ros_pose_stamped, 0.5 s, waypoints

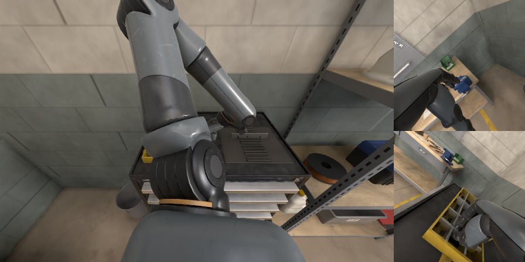R 66 -481 30, 11 3 -99, 98 14 11, 0, tips 17 39 123, 24 55 125, 6 54 124, -14 42 57. L 498 -41 337, 0 0 -100, -100 0 0, 96, tips 17 13 122, 29 -106 123, 6 -107 125, -18 -107 121. Head -85 39. Camera 58 -85 437, 7 -77 -63, -100 -9 0
right_pose: {position: {x: 0.0657, y: -0.4809, z: 0.0304}, orientation: {x: 0.653, y: 0.756, z: 0.047, w: 0.034}}
right_gripper: {position: 0.0000}
right_thumb: {thumb_x: 0.0169, thumb_y: 0.0394, thumb_z: 0.1228}
right_index: {index_x: 0.0242, index_y: 0.0549, index_z: 0.1248}
right_middle: {middle_x: 0.0056, middle_y: 0.0542, middle_z: 0.1242}
right_ring: {ring_x: -0.0135, ring_y: 0.0424, ring_z: 0.0566}
left_pose: {position: {x: 0.4982, y: -0.0415, z: 0.3373}, orientation: {x: 0.707, y: -0.707, z: 0.000, w: 0.000}}
left_gripper: {position: 0.0960}
left_thumb: {thumb_x: 0.0169, thumb_y: 0.0126, thumb_z: 0.1220}
left_index: {index_x: 0.0291, index_y: -0.1060, index_z: 0.1235}
left_middle: {middle_x: 0.0056, middle_y: -0.1069, middle_z: 0.1246}
left_ring: {ring_x: -0.0180, ring_y: -0.1070, ring_z: 0.1210}
head: {pan: -1.481, tilt: 0.679}

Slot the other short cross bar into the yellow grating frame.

right_pose: {position: {x: 0.0651, y: -0.4811, z: 0.0301}, orientation: {x: 0.653, y: 0.755, z: 0.046, w: 0.034}}
right_gripper: {position: 0.0067}
right_thumb: {thumb_x: 0.0168, thumb_y: 0.0348, thumb_z: 0.1231}
right_index: {index_x: 0.0244, index_y: 0.0593, index_z: 0.1251}
right_middle: {middle_x: 0.0056, middle_y: 0.0585, middle_z: 0.1243}
right_ring: {ring_x: -0.0133, ring_y: 0.0416, ring_z: 0.0572}
left_pose: {position: {x: 0.4981, y: -0.0414, z: 0.3375}, orientation: {x: 0.708, y: -0.706, z: 0.000, w: 0.000}}
